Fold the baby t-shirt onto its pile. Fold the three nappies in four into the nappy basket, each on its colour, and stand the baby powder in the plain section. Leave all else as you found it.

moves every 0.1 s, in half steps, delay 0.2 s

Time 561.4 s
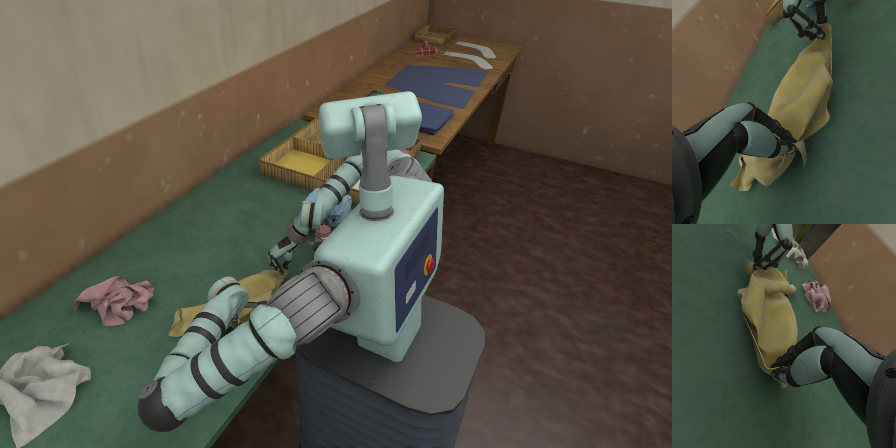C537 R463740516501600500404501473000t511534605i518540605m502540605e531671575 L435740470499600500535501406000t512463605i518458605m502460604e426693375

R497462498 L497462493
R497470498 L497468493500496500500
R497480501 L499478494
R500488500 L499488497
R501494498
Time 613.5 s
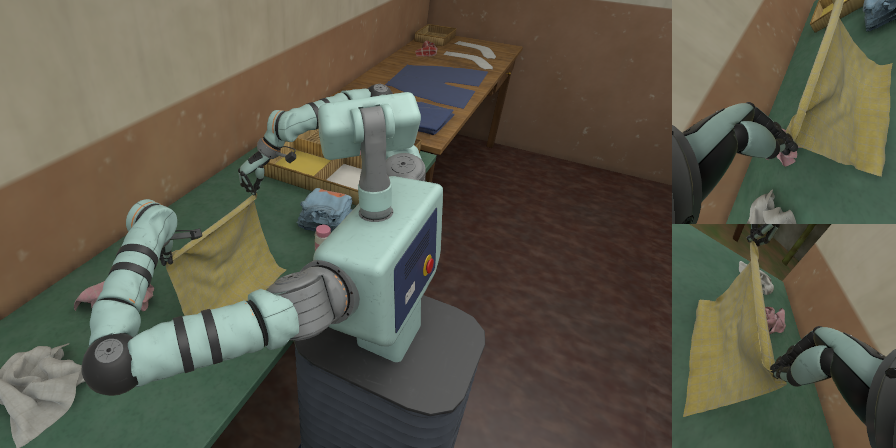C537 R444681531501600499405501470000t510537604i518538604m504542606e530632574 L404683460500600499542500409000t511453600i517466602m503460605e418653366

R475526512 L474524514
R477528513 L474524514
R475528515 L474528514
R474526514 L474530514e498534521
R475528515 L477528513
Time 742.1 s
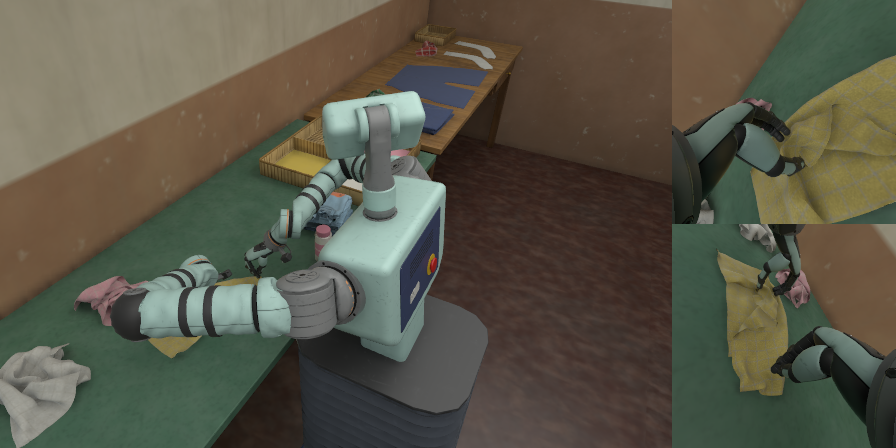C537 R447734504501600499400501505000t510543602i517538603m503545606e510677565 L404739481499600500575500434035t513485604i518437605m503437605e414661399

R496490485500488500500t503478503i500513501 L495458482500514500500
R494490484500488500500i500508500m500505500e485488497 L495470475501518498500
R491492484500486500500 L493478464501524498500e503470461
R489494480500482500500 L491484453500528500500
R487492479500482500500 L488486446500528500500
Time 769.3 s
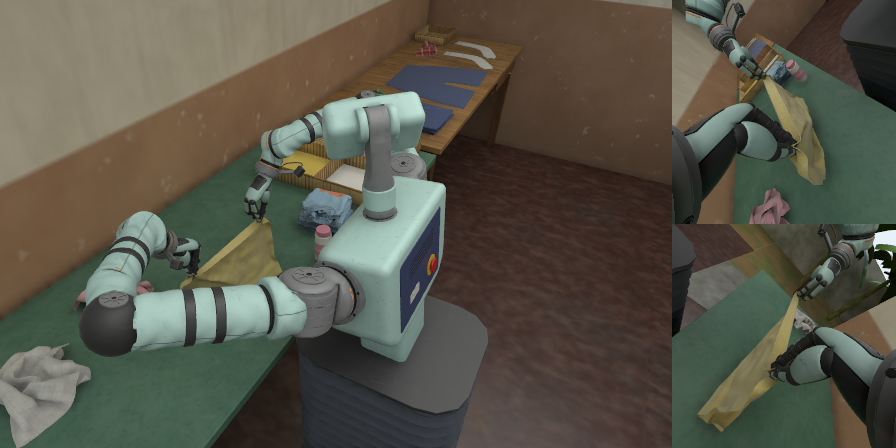C537 R450689514501600500437500423000t513534605i518543606m503537604e523636573 L419689460500600501458501409000t510465605i518460605m503460605e422633369

R510444507500496500500 L516446499
R512444503e511474495 L517444497500498500500
R516444501 L518444498
R521444502500498500500 L521446497
R523444501 L521446497
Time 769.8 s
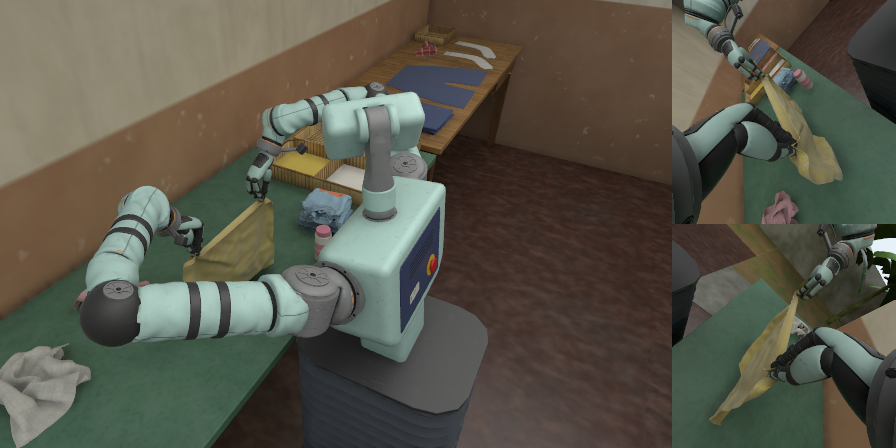C537 R452674516501600500439500421000t513534605i518542606m503537604e527630573 L423674460499600501460501408000t510465605i518460605m503460605e424627368

R523446499501498498500 L518448495500498500500
R518458498501498498500 L516458494
R511470498 L513470495
R506484499 L507484497
R503494499
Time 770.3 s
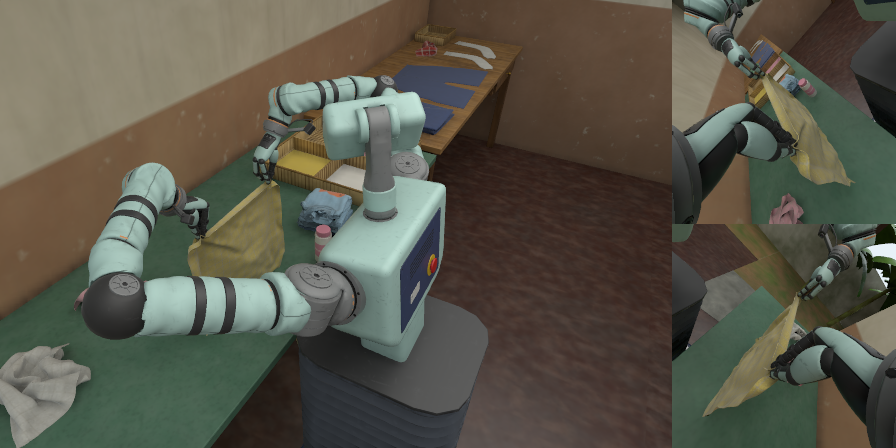C537 R457661516501600500440501420000t513534605i518543606m503537604e532625572 L428662460499600501461501408000t510465605i518460605m503460605e427622367

hold
hold
hold
hold
hold
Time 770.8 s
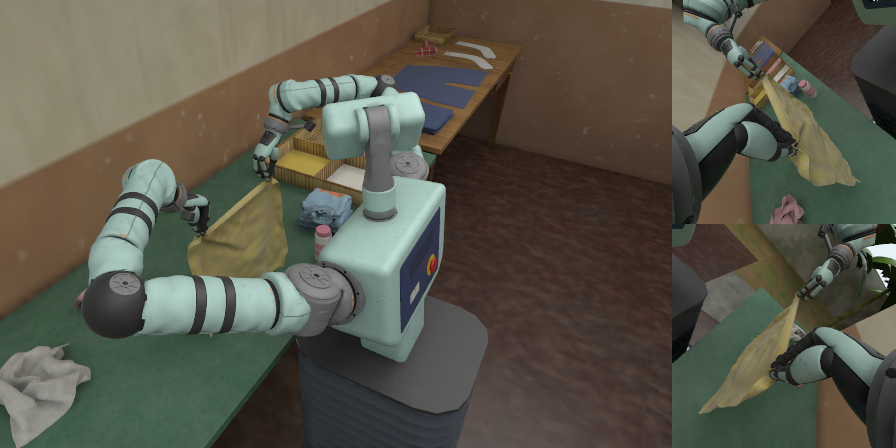C537 R458660516501600500440501420000t514534605i518543606m503537604e532624572 L428661460500600501461501408000t510465605i518460605m503460605e427621367

hold
hold
hold
hold
hold
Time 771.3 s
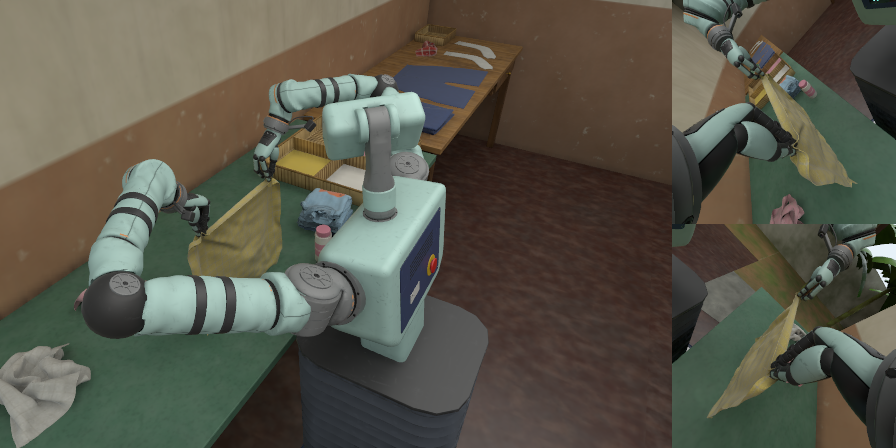C537 R458660516501600500440501420000t514534605i518543606m503537604e532624572 L428661460500600501461501408000t510465605i518460605m503460605e427621367

hold
R509508497 L508508496
R517520492 L516516494
R518530491 L519524494e501502496
R513534495 L515530496e498504499
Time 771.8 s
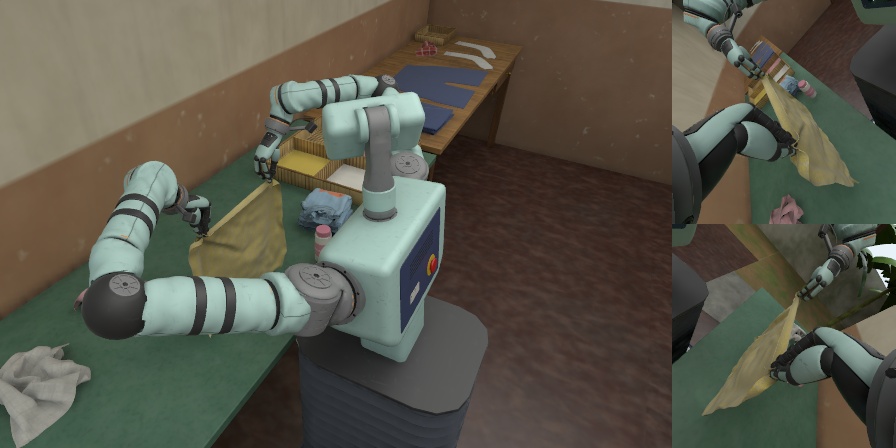C537 R459661515501600500440501420000t514534605i518543606m503537604e533624572 L429662460500600501461501408000t510465605i518460605m503460605e427621366

R502536501 L502532501499500497500e494510505
R487536508 L487532508
R474532514 L474530514500500500500
R470526516e477512501 L467528516
R470522516e477508499 L467522516
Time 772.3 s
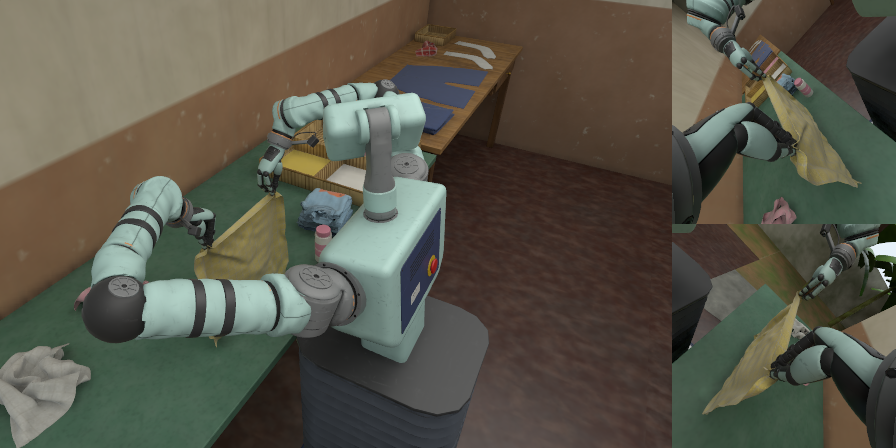C537 R458671516501600500440501420000t514534605i518543606m503537604e533628573 L429671460501600501461501408000t510465605i518460605m503460605e426623367

R470518519 L470514516
R468516519 L469514517
R465510520 L465510520
R466514518 L465514520
R466516518 L466514521
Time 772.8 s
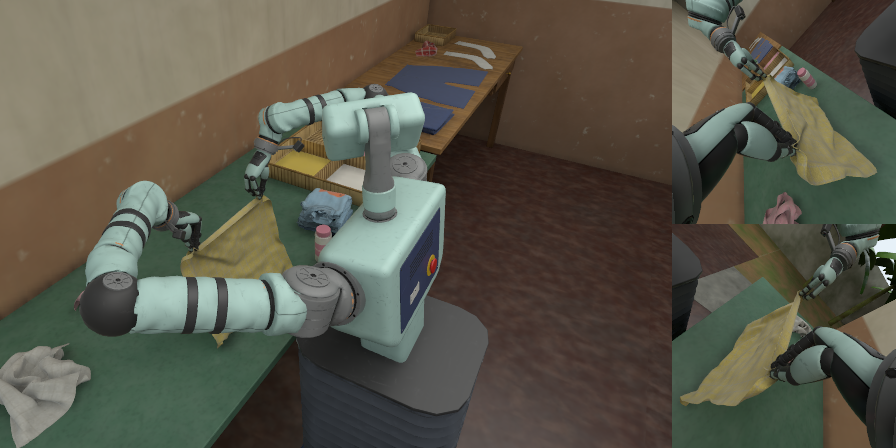C537 R449677521501600500440501420000t514534605i518543606m503537604e527632573 L419676466501600500460501408000t510465605i518460605m503460605e422627373

R467516516 L469516517
R469518517 L470518516
R472520517 L470522516
R472522517 L473526515
R473526515 L474528514
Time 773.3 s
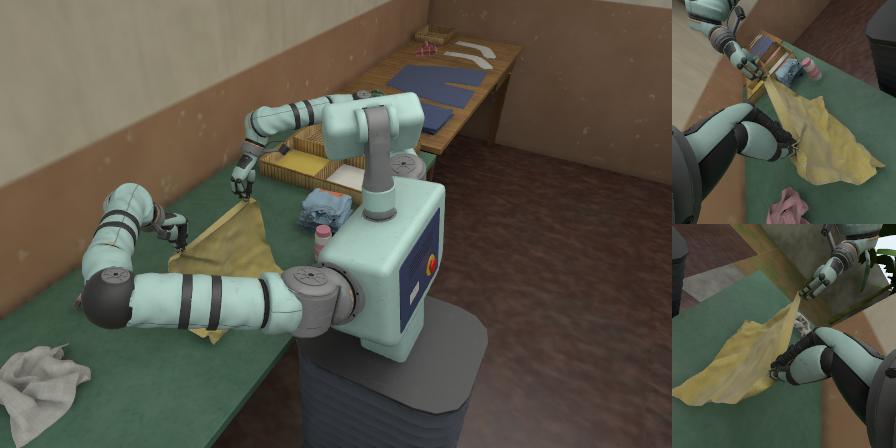C537 R439683526502600500440501420000t514534605i518543606m503537604e520636572 L410682471501600500460501408000t510465605i518460605m503460605e418631380

R474526514 L472528512
R474528514 L472528512e492518526
R475530515 L474528514e492516529
R475530515 L474530514
R477530513 L473530515
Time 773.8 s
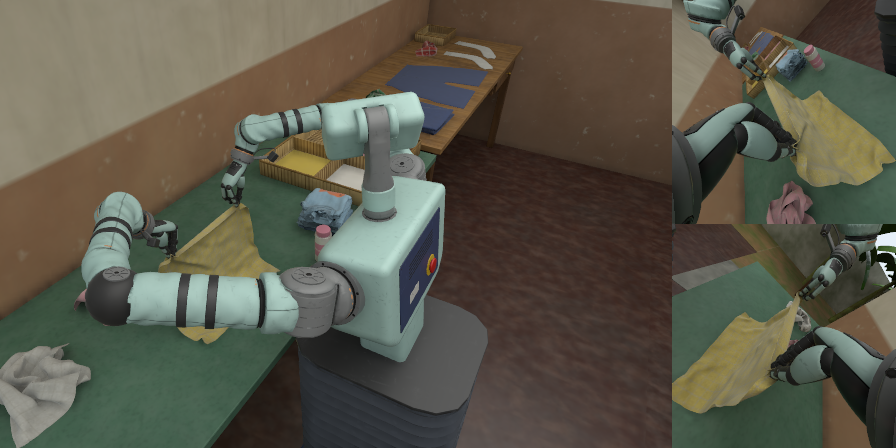C537 R431691530502600500440501420000t514534605i518543606m503537604e513642571 L401690475501600500460501408000t510465605i518460605m503460605e416637386

R475526512 L473528515
R474526514 L475528512
R475526515 L475526512
R477526513e474518485 L474526514e497538529
R475526515e472518484 L475528515e497542532
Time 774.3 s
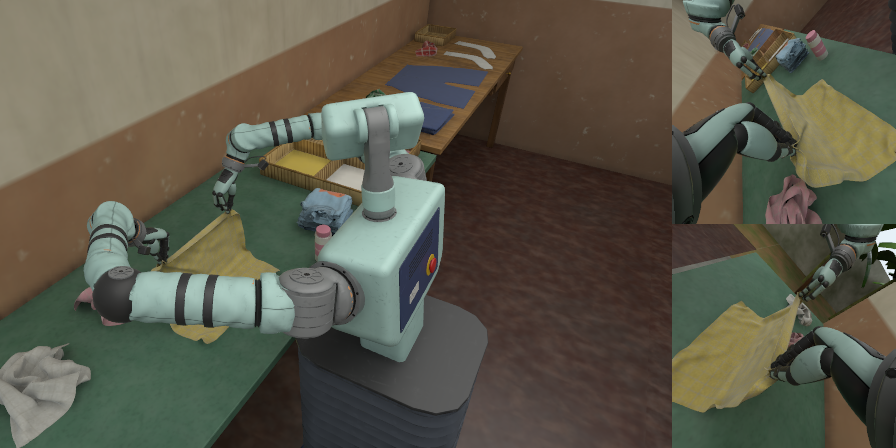C537 R423700534502600500440501420000t514534605i518543606m503537604e507648568 L393699479501600500460501408000t510465605i518460605m503460605e414643393

R474526516e472524481 L475528515e501540534
R473528515e470528480 L473528515e501542537
R474528514e470524477 L475526515e503536538
R482524509 L482522512e505528532
R488510507 L488510507e505518525
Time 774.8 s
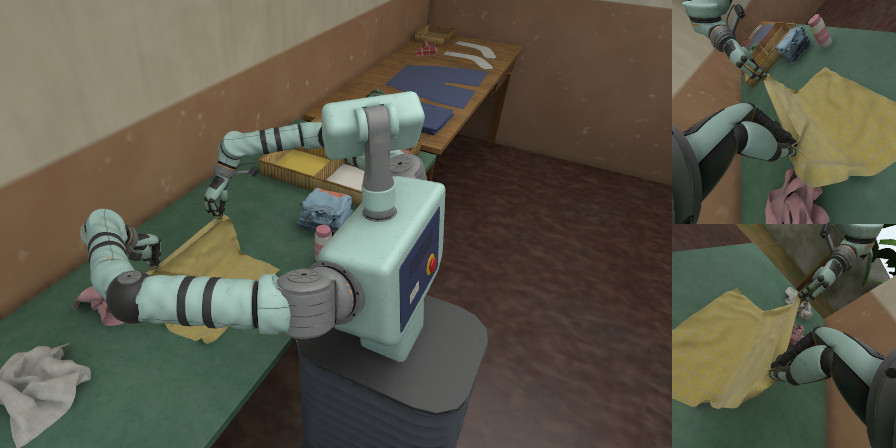C537 R415708539502600500440501420000t514534605i518543606m503537604e500654564 L386708484501600500460501408000t510465605i518460605m503460605e413653402

R498504503 L497504501
R503498499 L501498498
hold
hold
hold
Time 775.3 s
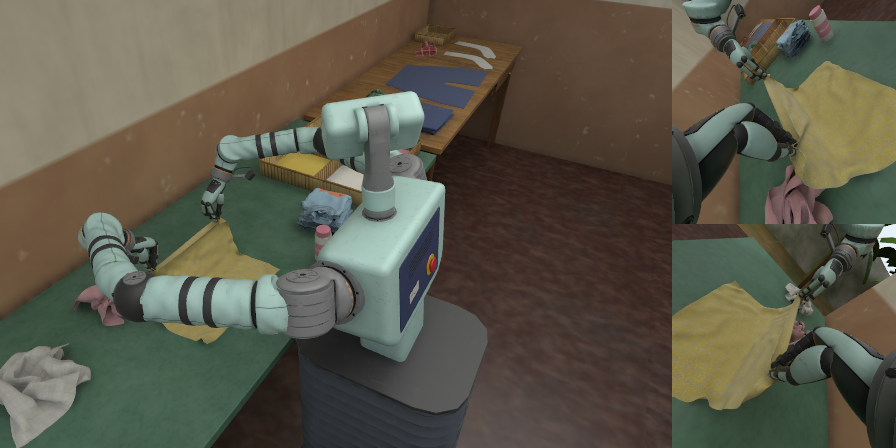C537 R413711540501600500440501420000t514534605i518543606m503537604e497656561 L383711485501600501460501408000t510465605i518460605m503460605e414657406

hold
R501496498
L502494497
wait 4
R504506498 L502508497
R507516497 L505518493
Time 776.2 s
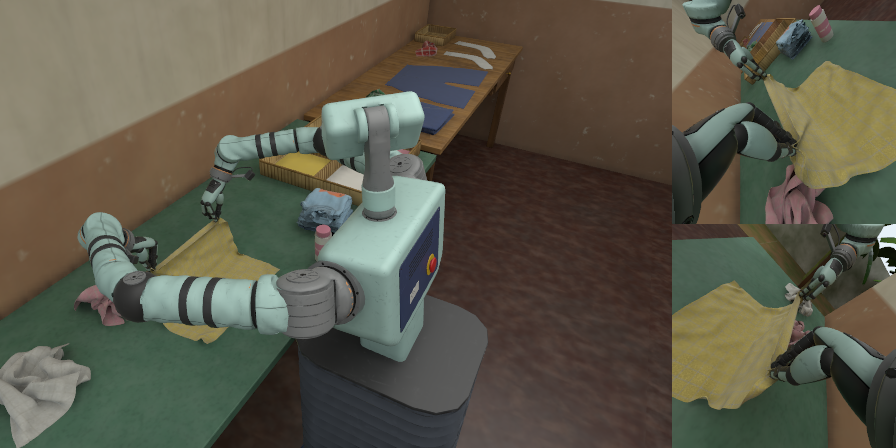C537 R413711540501600500440501420000t514534605i518543606m503537604e497656561 L383710485501600501461501408000t510465605i518460605m503460605e414657406

R509526494 L507526493501498503500
R513530492 L513530492
R518528491502498501500 L518530488
R524526490 L522526486
R531524487 L528522483
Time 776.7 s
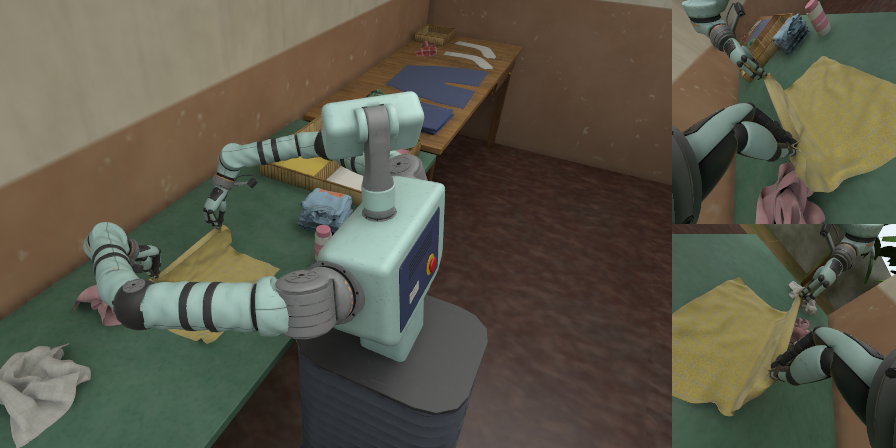C537 R414718539501600500440501420000t514534605i518543606m503537604e498659562 L384717484499600501461500408000t510465605i518460605m503460605e414660404

R535520485 L532522481
R536520486 L535520480
R535520485 L535520480
R535520485 L534520482
R535518485e518502510 L533520484
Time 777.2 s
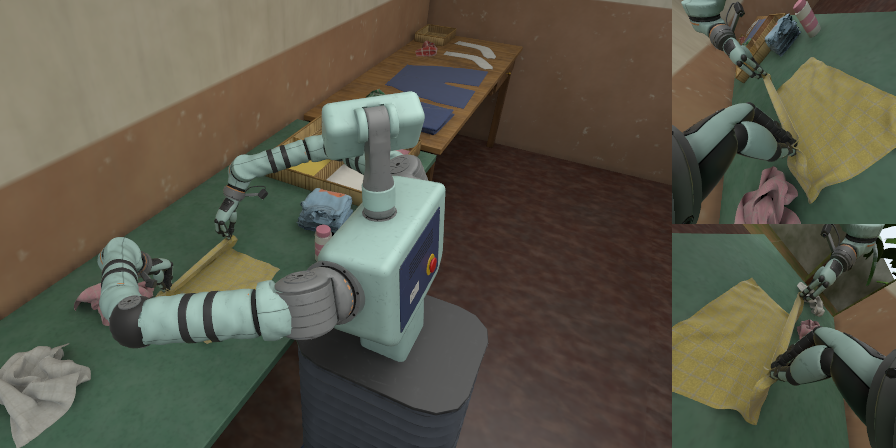C537 R422725535500600501441501419000t514534605i518543606m503537604e504662565 L392724480499600501461501408000t510465605i518460605m503460605e414663396

R535516485e518500510 L533518484
R535516485e518504510 L534516482
R536516483e517506507 L536516483e503500485
R536516483e517504507 L533516484
R535516485 L533516484
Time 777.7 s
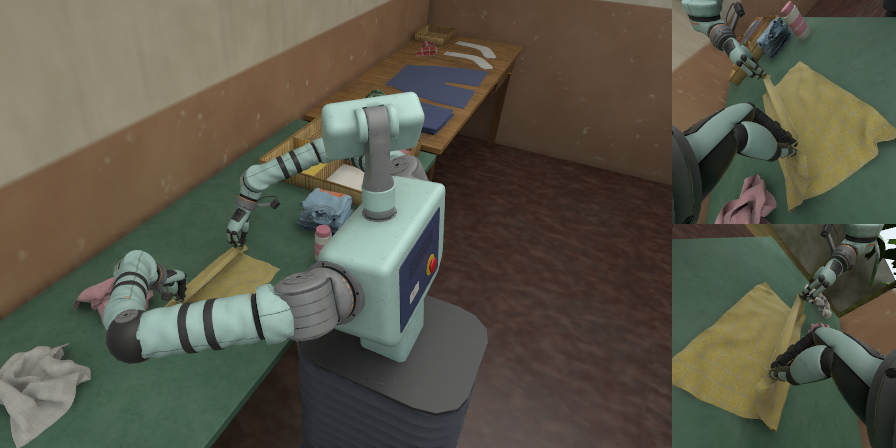C537 R431730531500600501441501419000t514534605i518543606m503537604e510663569 L401730476499600501461501408000t510465605i518460605m503460605e415665390

R537520484498500499500 L534518482
R536516483 L534516482
R536516483 L534516482
R538518483 L535516480
R538516480 L536516479
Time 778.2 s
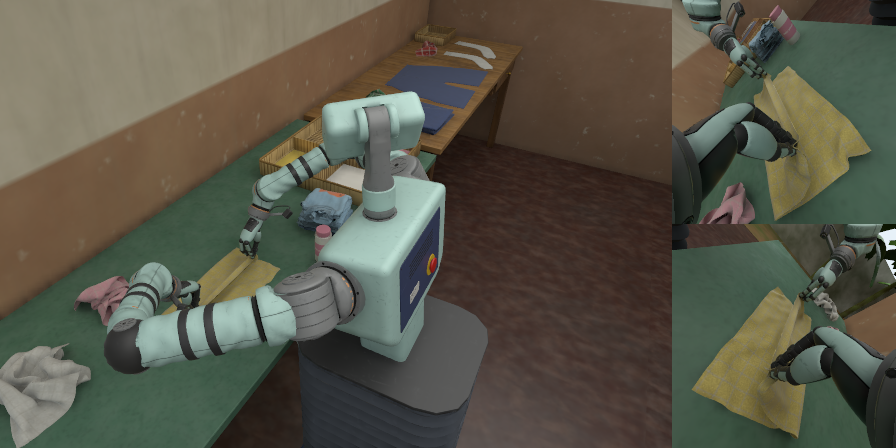C537 R441736527501600500441500419000t514534605i518543606m503537604e515664571 L410736472499600501461501408000t510465605i518460605m503460605e416665385

R534516482 L534518482
R531520487 L529520486
R521526490 L521526487
R512528493 L514528490
R507524497 L508524496e501512506
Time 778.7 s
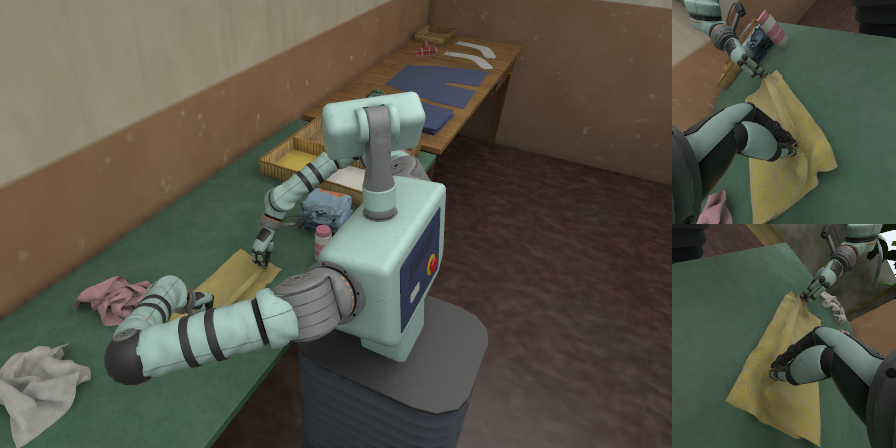C537 R449742523501600500441500419000t514534605i518543606m503537604e520665573 L419741467499600501461501408000t510465605i518460605m503460605e417667380

R506518499 L504520498e502510508
R504510498 L501510498e501508506
R503502499
hold
hold
